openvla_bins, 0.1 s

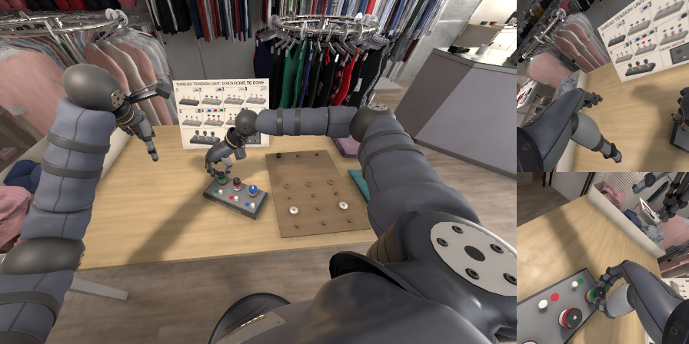R -134 5 621, 0 67 74, -100 2 -1, 17, tips 16 31 124, 24 65 125, 6 62 124, -10 43 56, -22 42 51. L -305 -78 495, 0 67 74, 47 65 -59, 96, tips 15 12 123, 21 -106 124, 4 -106 125, -13 -107 122, -28 -104 102. Base. Camera 551, 0 -67 -74

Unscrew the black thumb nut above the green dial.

128 128 128 128 108 106 6 128 128 128 128 128 128 128 128 128 128 128 128 128 128 128 128 128 128 128 128 128 255 128 128 128 128 128 128 128 128 128 128 128 128 128 128 128 128 128 128
